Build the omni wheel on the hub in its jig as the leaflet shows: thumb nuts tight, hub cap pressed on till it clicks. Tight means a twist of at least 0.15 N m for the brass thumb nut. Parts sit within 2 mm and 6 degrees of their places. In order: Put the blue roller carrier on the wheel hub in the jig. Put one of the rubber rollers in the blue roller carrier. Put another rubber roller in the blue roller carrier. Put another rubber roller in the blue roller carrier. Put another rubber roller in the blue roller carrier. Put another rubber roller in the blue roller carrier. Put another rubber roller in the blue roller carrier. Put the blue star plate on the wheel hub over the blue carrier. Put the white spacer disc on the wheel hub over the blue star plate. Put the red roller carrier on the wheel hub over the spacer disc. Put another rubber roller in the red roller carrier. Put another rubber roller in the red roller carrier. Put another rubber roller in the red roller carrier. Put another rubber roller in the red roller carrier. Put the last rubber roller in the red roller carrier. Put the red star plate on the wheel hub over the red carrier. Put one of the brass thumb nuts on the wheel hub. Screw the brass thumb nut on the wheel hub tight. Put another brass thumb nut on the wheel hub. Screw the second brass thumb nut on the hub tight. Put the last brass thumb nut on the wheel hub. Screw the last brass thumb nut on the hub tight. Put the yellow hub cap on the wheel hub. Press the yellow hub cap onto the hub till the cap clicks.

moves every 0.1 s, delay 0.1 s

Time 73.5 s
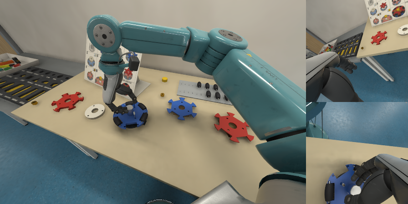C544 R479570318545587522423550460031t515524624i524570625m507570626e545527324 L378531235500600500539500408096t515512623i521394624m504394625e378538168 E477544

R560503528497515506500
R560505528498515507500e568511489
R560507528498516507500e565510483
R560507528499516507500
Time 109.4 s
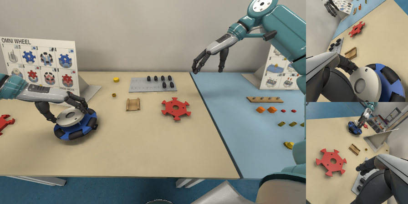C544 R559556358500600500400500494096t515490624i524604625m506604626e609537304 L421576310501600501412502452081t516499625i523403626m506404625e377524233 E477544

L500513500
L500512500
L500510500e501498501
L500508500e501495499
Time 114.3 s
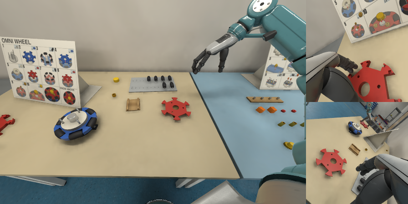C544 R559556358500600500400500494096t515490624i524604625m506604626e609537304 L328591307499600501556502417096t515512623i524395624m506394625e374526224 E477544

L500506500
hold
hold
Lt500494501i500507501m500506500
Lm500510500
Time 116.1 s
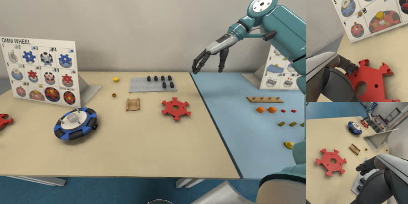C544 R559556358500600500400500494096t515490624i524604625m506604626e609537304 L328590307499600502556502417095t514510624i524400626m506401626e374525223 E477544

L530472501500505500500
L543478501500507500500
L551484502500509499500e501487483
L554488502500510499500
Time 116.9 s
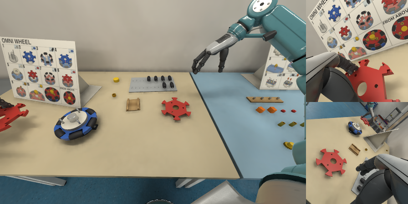C544 R559556358500600500400500494096t515490624i524604625m506604626e609537304 L361575308499600502537502407095t514510624i524401626m506401626e375513213 E477544

L555489502500512499500
L555491502500512499500
L555493502500512499500
L554495502500512499500
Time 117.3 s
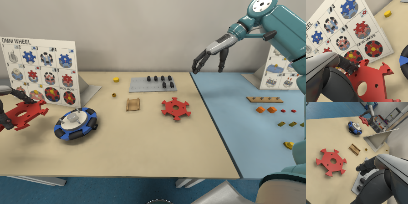C544 R559556358500600500400500494096t515490624i524604625m506604626e609537304 L384571309500600501520501402095t515510624i524401626m506401626e378508214 E477544

L555497501500511500500
L553499501500510500500e509490515
L551500502500509499500
L543501501500507499500
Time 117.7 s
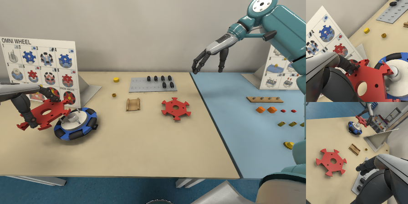C544 R559556358500600500400500494096t515490624i524604625m506604626e609537304 L407570310499600501505501400095t515510624i524401626m506401626e382503219 E477544

L533502501500504499500e508495514
L521502501500502499500e503501510
hold
L501500500500501500500
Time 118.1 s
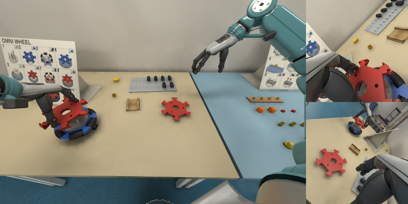C544 R559556358500600500400500494096t515490624i524604625m506604626e609537304 L421571310500600501498501400095t515510624i524401626m506401626e385501225 E477544

hold
hold
L500503500501499497500
L499505501501499495500
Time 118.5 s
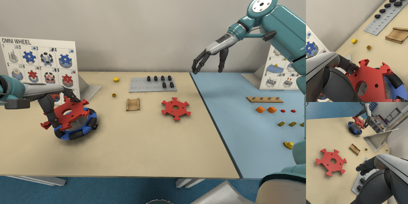C544 R559556358500600500400500494096t515490624i524604625m506604626e609537304 L421571311500600501497501400095t515510624i524401626m506401626e385502225 E477544

L499506501501499496500
L500504501
L501503500
L500503500
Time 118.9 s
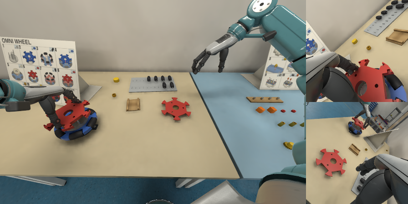C544 R559556358500600500400500494096t515490624i524604625m506604626e609537304 L421573311505600503498503400095t515510624i524401626m506401626e383504225 E477544

L500503500
L500503500
L500504500
L500504500
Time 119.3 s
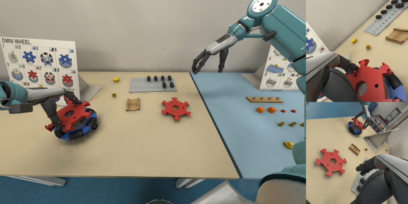C544 R559556358500600500400500494096t515490624i524604625m506604626e609537304 L421574311505600503498503400095t515510624i524401626m506401626e383504225 E477544

L500504500
L500504500
L500503500i499508501
hold
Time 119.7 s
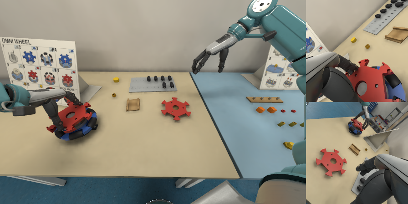C544 R559556358500600500400500494096t515490624i524604625m506604626e609537304 L421576311505600503498503400095t515510624i524401626m506401626e383505226 E477544

hold
hold
L500504500
L500509500
L500511499
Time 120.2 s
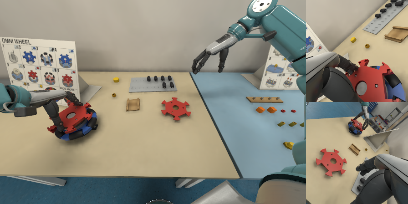C544 R559556358500600500400500494096t515490624i524604625m506604626e609537304 L421577311505600503498503400095t515510624i524400626m506401626e383505226 E477544

L500508499
L500504500
hold
hold
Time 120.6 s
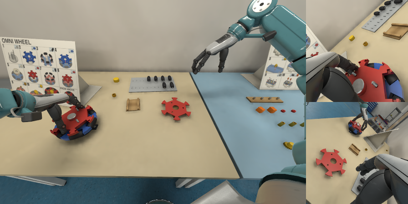C544 R559556358500600500400500494096t515490624i524604625m506604626e609537304 L421580311505600503498503400095t515510624i524400626m506401626e382506227 E477544

hold
Lt501489503i500503501m500504501
L500499500t500499500i500499500m500500501
L500498500t500501500m500499500
Li500499500m500499500
L500498500m500498500
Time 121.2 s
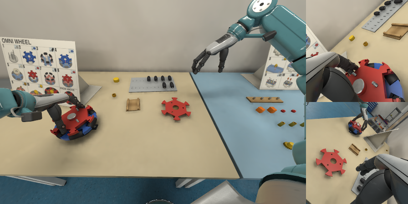C544 R559556358500600500400500494096t515490624i524604625m506604626e609537304 L421580311505600503498503400096t515512623i524399626m506399626e383506227 E477544

L500497500m500499500
L500493499
L500488499
L499482499i500497499m500496499
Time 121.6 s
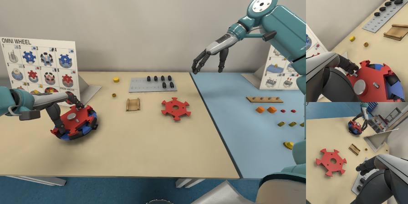C544 R559556358500600500400500494096t515490624i524604625m506604626e609537304 L421579311505600503498503400096t515512623i524400626m506398626e383505227 E477544

L497478497i500496499
L491480486500499500500i500495499
L484484472500498500500
L477488458499497501500i500498499m500499500
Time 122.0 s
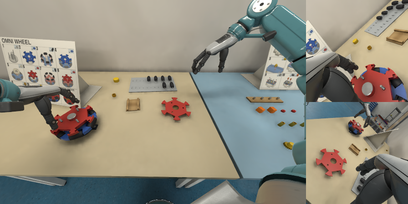C544 R559556358500600500400500494096t515490624i524604625m506604626e609537304 L420571310505600503498503400096t515512623i524397625m506395625e382503221 E477544

L474489450499496501500
L472490447499495501500e483535439
L471490446499495501500e486548441
L470490445498494502500e490560447
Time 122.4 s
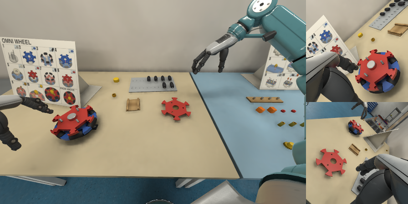C544 R559556358500600500400500494096t515490624i524604625m506604626e609537304 L411566292504600503503503400096t515512623i524398626m506394625e376512198 E477544

L471490445498494502500
L471491445498495501500
L471491445498495501500
L471490445497494502500t500501500
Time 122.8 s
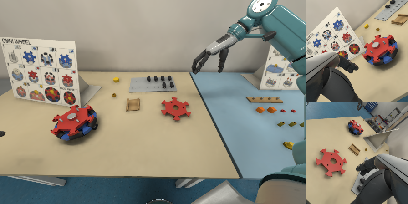C544 R559556358500600500400500494096t515490624i524604625m506604626e609537304 L398561267503600503512503401096t515512623i524399626m506394625e373542179 E477544

L471490445497494502500e512545493
L472491448497495501500e512529489
L474492452497496501500e512515483
L478492460498497501500e511504481
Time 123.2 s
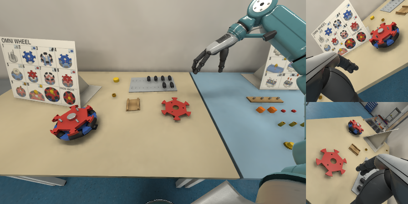C544 R559556358500600500400500494096t515490624i524604625m506604626e609537304 L386557244501600502519502402096t515513623i524399626m506394625e378565175 E477544

L483493469498497501500e508500483
L490496482e504498490
Le501498496
hold
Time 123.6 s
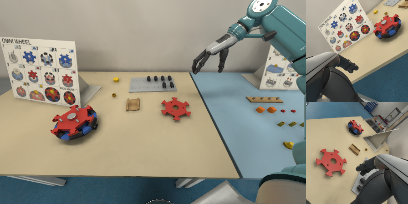C544 R559556358500600500400500494096t515490624i524604625m506604626e609537304 L379555231500600501523500403096t515513623i524399626m506394625e382567169 E477544

hold
B501501504
B505503516
B509505532
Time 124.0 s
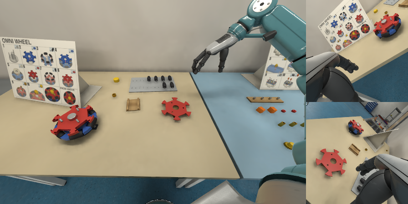C544 R559556358500600500400500494096t515490624i524604625m506604626e609537304 L379554231500600500523500403096t515513623i524399626m506394625e382566169 E477544

B514508548
B517511559
B518512566
B519512567
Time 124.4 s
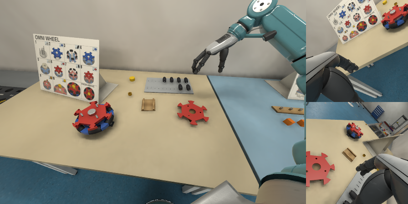C544 R559556358500600500400500494096t515490624i524604625m506604626e609537304 L379554231500600500523500403096t515513623i524399626m506394625e382566169 E477544

B518511564
B515510556
B512508544
B508505528
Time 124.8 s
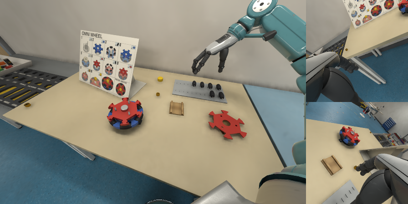C544 R559556358500600500400500494096t515490624i524604625m506604626e609537304 L379555231500600500523500403096t515513623i524399626m506394625e382566169 E477544

B503502511
hold
hold
hold
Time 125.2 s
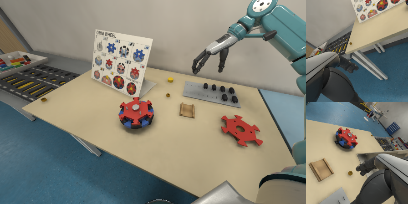C544 R559556358500600500400500494096t515490624i524604625m506604626e609537304 L379555231500600500523500403096t515513623i524399626m506394625e382566169 E477544

hold
hold
hold
R507511510500503499500t500508501i500494501m500495500
